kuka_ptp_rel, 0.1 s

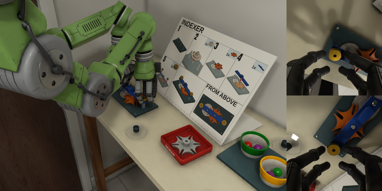R joints -30 15 16 75 127 133 119, 494 21 59, 5 -6 -100, 75 66 -1, 35, tips 18 -25 146, 18 26 147, -18 17 144, -18 -17 144. L joints -1 -9 49 62 129 141 -118, 468 178 58, -13 -6 -99, 42 -91 0, 34, tips 19 26 147, 18 -24 147, -18 -16 144, -18 17 145. Torso joints 825. Base. Camera 63 -575 569, 47 68 -56, 82 -58 -1

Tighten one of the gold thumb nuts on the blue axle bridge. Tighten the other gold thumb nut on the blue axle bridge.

R: PTP_REL {A1 -0.05, A2 -0.48, A3 0.92, A4 -0.58, A5 1.38, A6 -1.35, A7 -11.66}
R: GRIP(35.2)
L: PTP_REL {A1 0.31, A2 0.83, A3 -2.97, A4 3.10, A5 1.72, A6 -0.68, A7 13.27}
L: GRIP(35.9)
